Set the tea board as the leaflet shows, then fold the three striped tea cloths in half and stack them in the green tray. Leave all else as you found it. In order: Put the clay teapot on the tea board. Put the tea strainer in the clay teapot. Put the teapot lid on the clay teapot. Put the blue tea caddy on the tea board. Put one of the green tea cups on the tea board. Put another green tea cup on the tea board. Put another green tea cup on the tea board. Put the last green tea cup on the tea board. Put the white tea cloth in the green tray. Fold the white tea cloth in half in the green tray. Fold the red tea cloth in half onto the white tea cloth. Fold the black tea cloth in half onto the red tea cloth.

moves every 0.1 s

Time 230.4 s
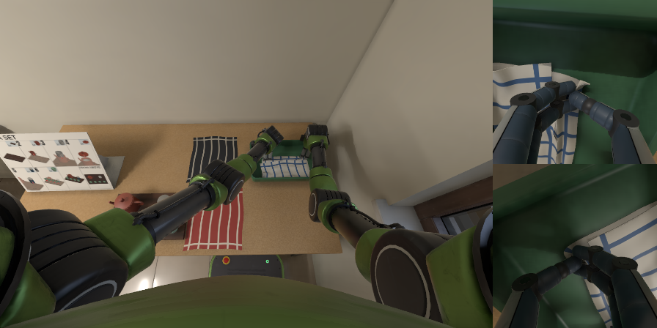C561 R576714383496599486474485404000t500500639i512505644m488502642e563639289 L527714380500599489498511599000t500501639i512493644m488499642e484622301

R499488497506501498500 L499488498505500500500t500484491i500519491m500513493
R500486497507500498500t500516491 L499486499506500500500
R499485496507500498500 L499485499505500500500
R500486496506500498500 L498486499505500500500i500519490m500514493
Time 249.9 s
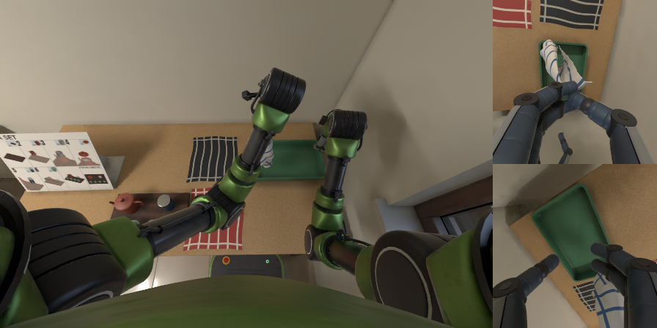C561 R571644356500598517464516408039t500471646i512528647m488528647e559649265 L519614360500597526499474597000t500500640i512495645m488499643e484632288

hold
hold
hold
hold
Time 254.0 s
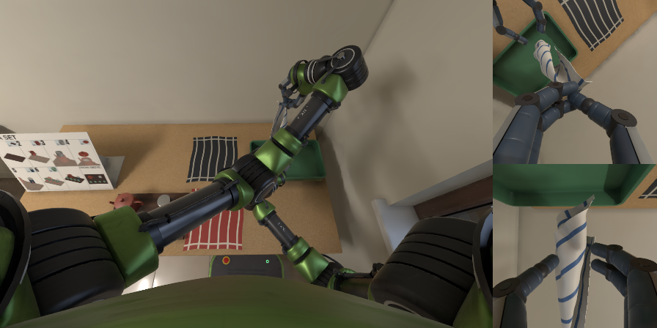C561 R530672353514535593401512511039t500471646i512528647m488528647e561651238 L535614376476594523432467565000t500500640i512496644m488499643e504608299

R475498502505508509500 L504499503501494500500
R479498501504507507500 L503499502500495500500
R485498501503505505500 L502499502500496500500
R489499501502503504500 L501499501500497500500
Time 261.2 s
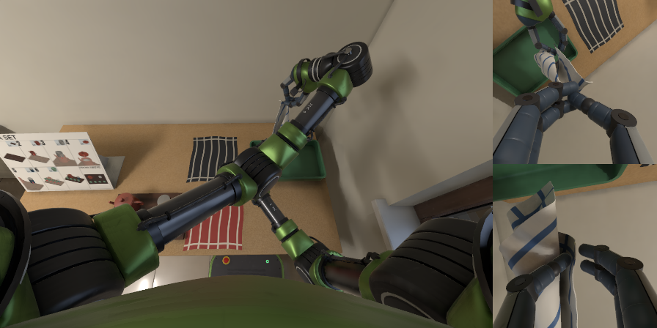C561 R526675373509525597400500509008t500488646i512513647m488513647e552651250 L536614377474594521427466560000t500500640i512496644m488499643e506603300

Rt500506500i500495500m500495500
Rt500506500i500495500m500495500
Rt500506500i500495500m500495500
Rt500506500i500495500m500495500
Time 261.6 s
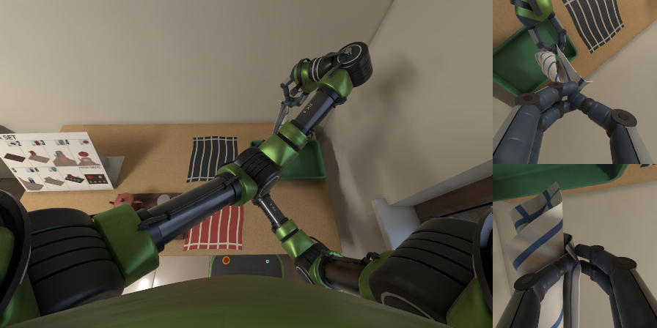C561 R526675373509525596400500509000t500494646i512508647m488508647e552651250 L536614377474594521427466560000t500500640i512496644m488499643e506603300

Ri500494500m500495500
Ri500493499m500494499
R500498498500499499500t500503499i500493499m500493499 L498499499502499499500
R501498497499499498500t500513494i500490495m500491496 L498499499503498497500
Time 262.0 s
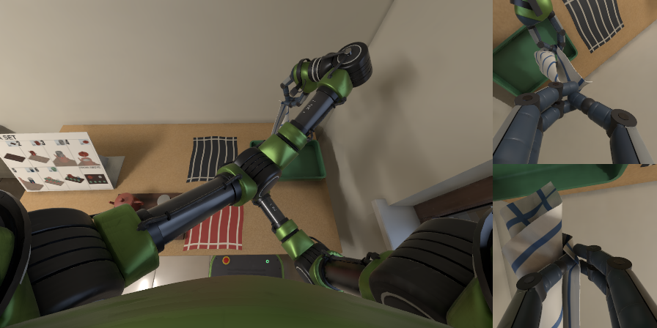C561 R527675373508525597400500509000t500494647i512506649m488506648e552651250 L536614377474594522427466559000t500500640i512496644m488499643e506604300

R503498496499498497500t500524486i500482490m500483491 L497499500505497495500
R504497495498498497500t500533477i500474484m500475485 L497500500506496493500
R506497493497497496500t500533477i500474485m500475485 L496501501508495491500
R507496492496496495500 L496501502510494489500
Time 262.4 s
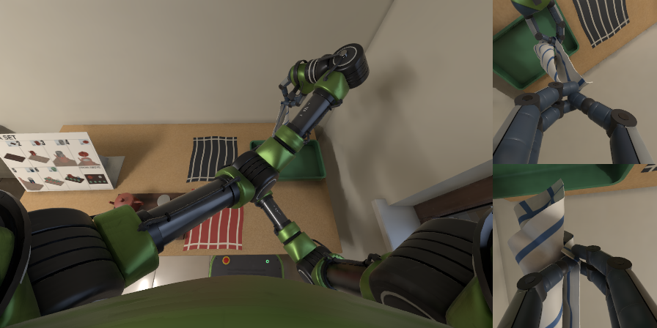C561 R528674372507527596400504506000t500496646i512504647m488504647e554651248 L536615378480594528422468553000t500500640i512496644m488499643e505606299

R508496490495495494500 L495501503511493487500
R509495490494495493500 L494502503512492486500
R509496489494495493500 L494502503513492485500
R510495490494495493500 L494502502513492485500
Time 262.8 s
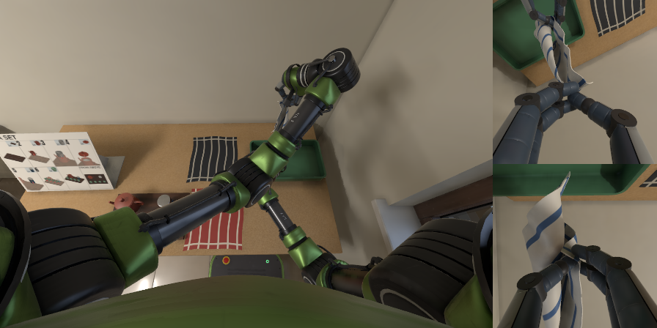C561 R531673369504533594401511500000t500496646i512504647m488504647e557652243 L535615379492592539413474542000t500500640i512497644m488499643e502612298

R510495490495495493500 L495502502513492485500
R510495490495495493500 L495502502513492485500
R509495490494495493500 L495503502513492485500
R510495490494495493500 L494503501513492485500
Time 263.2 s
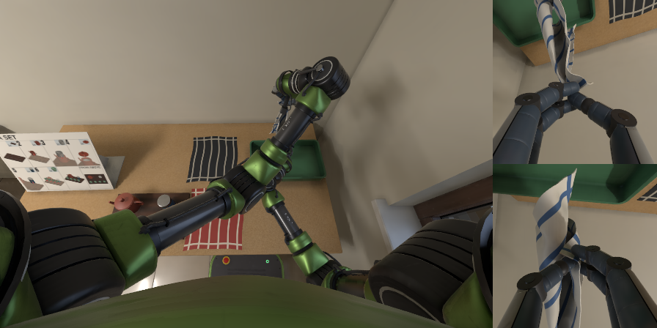C561 R535672366501539592402519493000t500496646i512504647m488504647e559651239 L534616381503585552406484531000t500500640i512497644m488499643e498618295

R510495491494495494500 L494504501513492485500
R510496492494495493500 L494504500513492485500
R511495493494495493500 L494505500513492485500
R513494494494495492500 L494506500511492485500i500517491
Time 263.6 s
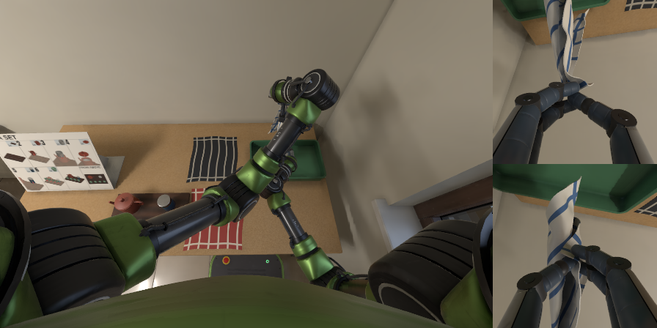C561 R538671364499545589404526486000t500497646i512504647m488504647e561651235 L532618381511575565402496521000t500500640i512497644m488499643e494624291

R516493494493493491500 L493507499507493483500
R520491495493492490500 L493506499503494481500
R523490496492491488500 L492507499500495480500
R525490498492491488500 L492508498498496479500
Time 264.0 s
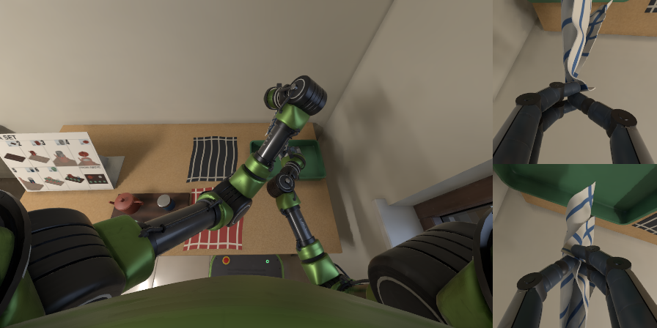C561 R545669363497553585409535475000t500497646i512503647m488504647e562651231 L531620382521569569402516514000t500500640i512498644m488499643e489628289

R525490500491491487500 L492509497497496479500
R526490500491491488500 L491509496497496479500
R526490501491491487500 L492510495498496479500
R526490500492491488500 L492510495498496479500
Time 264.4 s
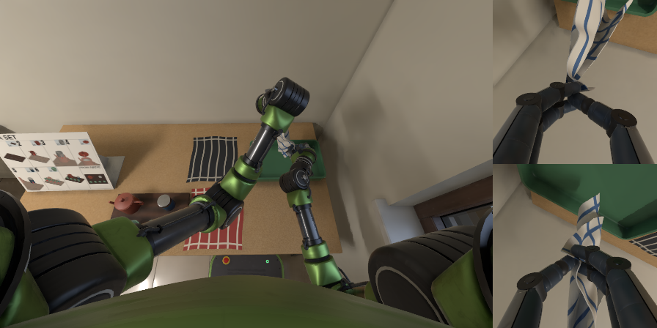C561 R554666363496562579418543462000t500497646i512503647m488504647e560650229 L529623381534565568408539509000t500500640i512498643m488499643e483632288

R526489501492491487500 L492510494498496479500
R525488501492491487500 L492510494497496479500
R525487501492491487500 L493511493497496479500
R523486502492491488500 L493512493497496480500m500515491
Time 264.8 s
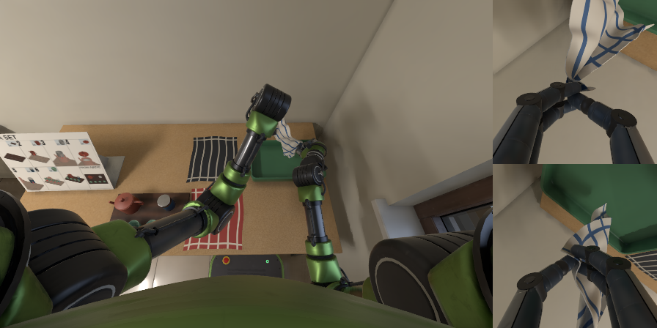C561 R562663364498569572429550450000t500497646i512503647m488504647e558651230 L527627379545557569419559504000t500500640i512499643m488499643e477637285

R522485502491491490500 L493513491494496481500
R519484502491491491500 L492513490491496482500
R518484502491492493500 L493515488489496482500
R516484502491492493500 L493516488488496483500
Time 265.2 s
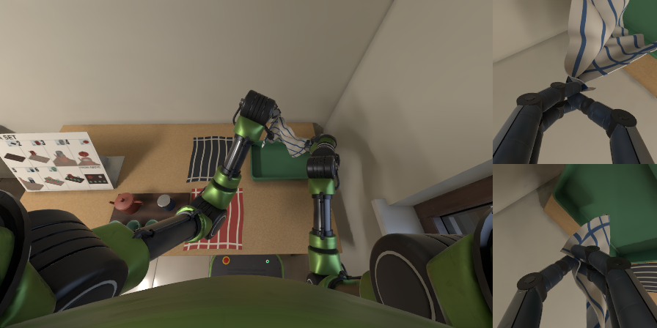C561 R569658364498576565439551439000t500497646i512503647m488504647e557651234 L525631376553553566433574494000t500500639i512499643m488499643e471640282

R516483502490492494500 L494516486487496483500
R515482502490491494500 L494516486487496483500
R515482502490491494500 L494516485487497483500
R515482502491491494500 L494515486488497484500
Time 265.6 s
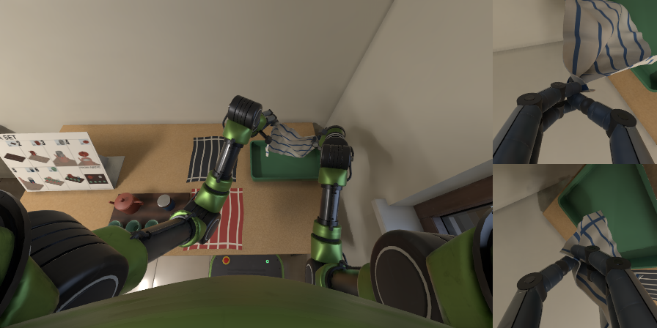C561 R574653365498583556449547428000t500497646i512503647m488504647e557652242 L524637372560551561449584480000t500499639i512499643m488499643e466643279

R515483502491492494500 L494515486488497484500
R513484502491492494500 L495514487489496485500
R512485502492493495500 L495513488490497486500
R510486502493494496500 L496511489491497488500
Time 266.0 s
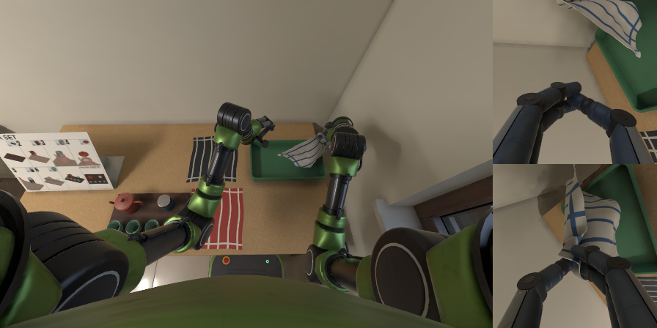C561 R578648366498588548458543420000t500497646i512503647m488504647e559651251 L522641368566548558464588468000t500499639i512499643m488499643e461645275

R509489501494495497500 L496509491492498490500
R507491500495496497500 L497507492494498492500
R505493500497497497500 L498506494495499494500
R503495500498498498500 L498504495497499496500
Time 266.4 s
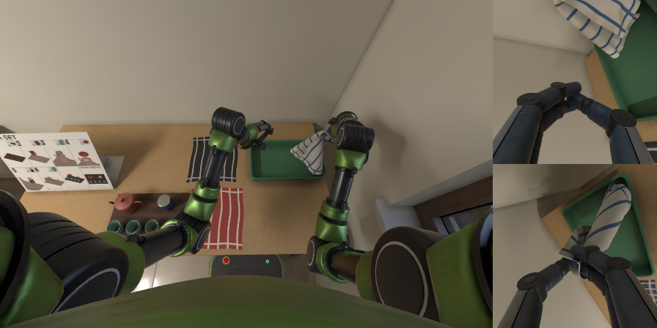C561 R581646366499590543463540416000t500497646i512503647m488504647e560650257 L522644366569546556473588461000t500499639i512499643m488499643e459646273

hold
hold
R500499499
hold
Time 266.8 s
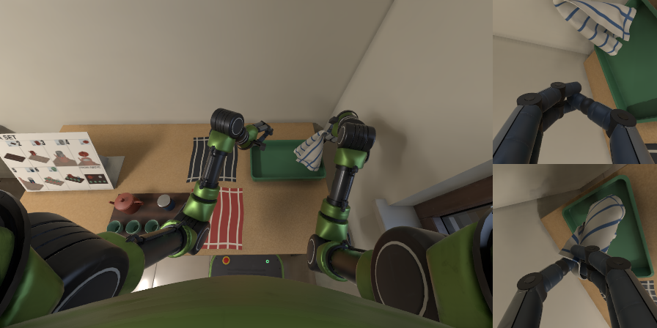C561 R581646367499591542464539415000t500497646i512503647m488504647e560650258 L522644365570546556474588460000t500499639i512499643m488499643e458647272

hold
hold
hold
hold
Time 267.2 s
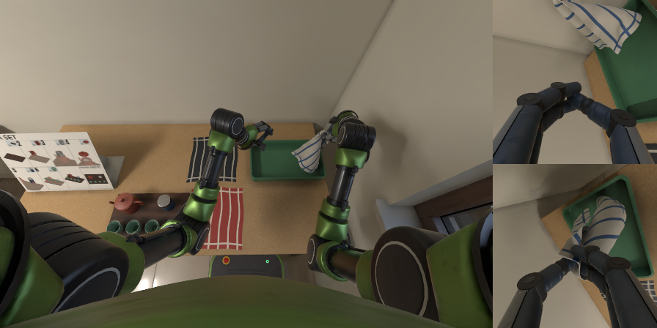C561 R581646367499591542464539415000t500497646i512503647m488504647e560650258 L522644365570546556474588460000t500499639i512499643m488499643e458647272

hold
hold
hold
hold
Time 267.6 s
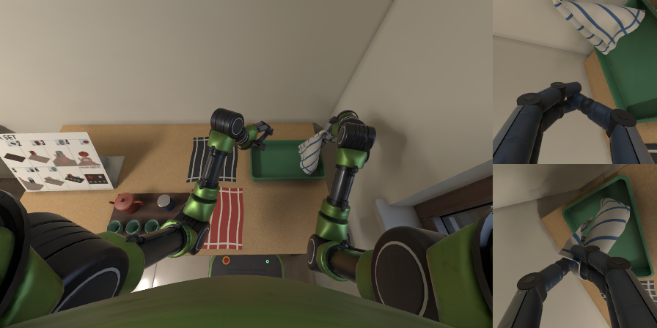C561 R581646367499591542464539415000t500497646i512503647m488504647e560650258 L522644365570546556474588460000t500499639i512499643m488499643e458647272

hold
hold
hold
hold
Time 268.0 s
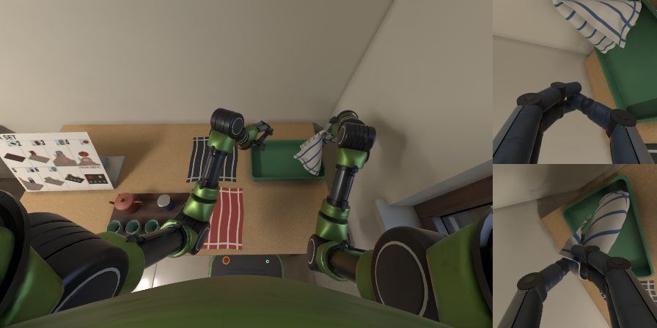C561 R581646367499591542464539415000t500497646i512503647m488504647e560650258 L522644365570546556474588460000t500499639i512499643m488499643e458647272

hold
hold
hold
hold
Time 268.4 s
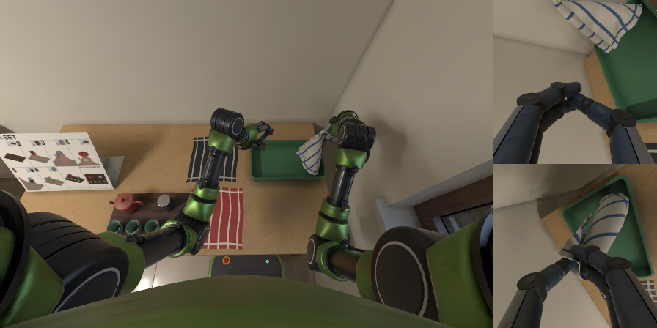C561 R581646367499591542464539415000t500497646i512503647m488504647e560650258 L522644365570546556474588460000t500499639i512499643m488499643e458647272

hold
hold
hold
hold
